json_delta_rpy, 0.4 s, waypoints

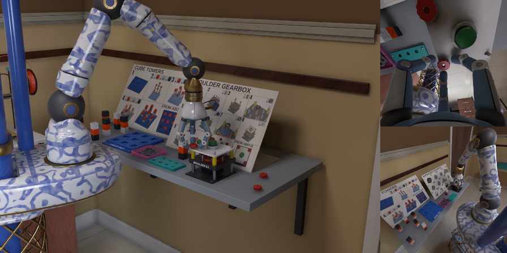R 454 -80 109, 0 0 -100, -35 -94 0, 36, tips 0 -26 146, 22 13 146, -22 13 146. Base. Camera -137 -1352 583, 40 87 -28, 91 -41 0

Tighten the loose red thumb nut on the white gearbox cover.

{"arm": {"position": {"x": -0.3, "y": -0.9, "z": -0.7}, "rotation": {"roll": 0.3, "pitch": 0.3, "yaw": 51.9}, "grip": 0.26, "thumb": {"thumb_x": 0.0, "thumb_y": 0.6, "thumb_z": 0.0}, "index": {"index_x": 0.0, "index_y": 0.1, "index_z": 0.0}, "middle": {"middle_x": 0.4, "middle_y": -0.3, "middle_z": 0.0}}}
